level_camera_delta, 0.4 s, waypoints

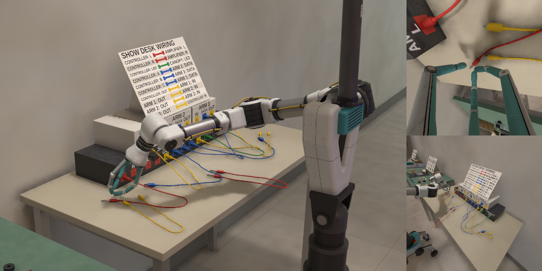R -308 894 1820, -52 85 3, 12 11 -99, 16, tips 0 -29 200, 6 3 200, -6 3 200. Base. Camera 940, 0 35 94, 100 -1 0

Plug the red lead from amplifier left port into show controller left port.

R500503499500502500504t500493500i500500500m501500500 B500500500
